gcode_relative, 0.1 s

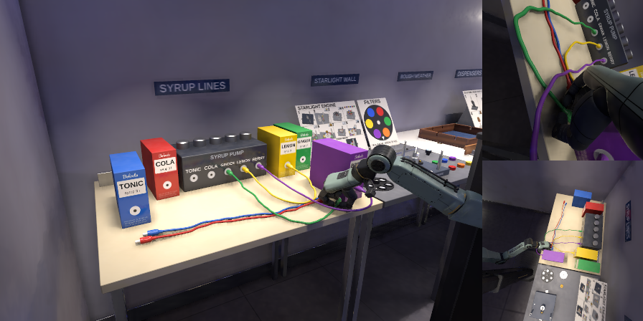R 231 -378 850, -32 -20 -93, 53 -85 1, 6, tips 22 38 128, 24 73 129, 8 52 89, -13 48 80. Base. Camera 1008 296 1364, -46 -82 -33, -87 49 -1

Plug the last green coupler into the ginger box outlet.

G91 G1 X0.0 Y0.0 Z0.0 A0.0 B0.0 C0.0 S0.0
M100 (thumb) 0.9 1.0 -1.1
M100 (index) 1.0 -2.3 -1.1
